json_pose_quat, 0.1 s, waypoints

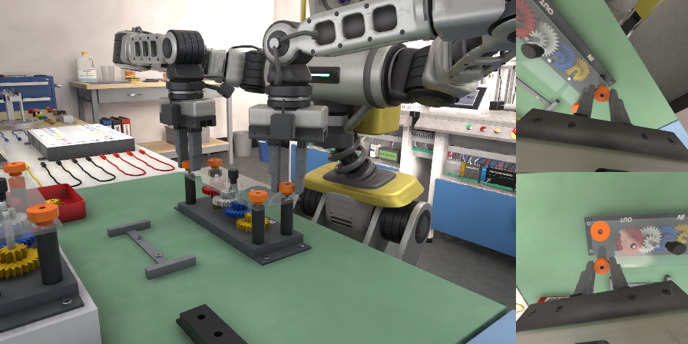R 355 -109 99, 0 0 -100, 0 100 0, 26. L 340 122 100, 0 0 -100, -45 90 0, 26. Base. Camera 817 516 285, -70 -67 -26, -69 72 0
{"right": {"position": [0.355, -0.109, 0.099], "rotation": [0.001, 0.002, -1.000, 0.001], "gripper": 0.026}, "left": {"position": [0.340, 0.122, 0.100], "rotation": [0.001, -0.229, 0.973, -0.001], "gripper": 0.026}, "base": [0.000, 0.000, 0.000]}

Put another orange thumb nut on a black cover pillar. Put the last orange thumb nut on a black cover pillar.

{"right": {"position": [0.355, -0.108, 0.099], "rotation": [0.001, -0.232, -0.973, 0.001], "gripper": 0.000}, "left": {"position": [0.341, 0.121, 0.100], "rotation": [0.000, 0.011, 1.000, -0.001], "gripper": 0.000}}
